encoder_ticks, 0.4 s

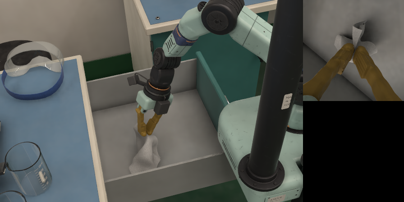R joints -51 49 100 44 27 -7, 234 321 93, -12 34 -93, 30 -88 -36, 2. Torso joints 580. Camera -449 408 889, 70 -11 -71, -23 -97 -7
1473,2603,3182,2545,2351,1971,2,580

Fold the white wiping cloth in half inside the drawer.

1407,2597,3121,2274,2373,2306,5,580
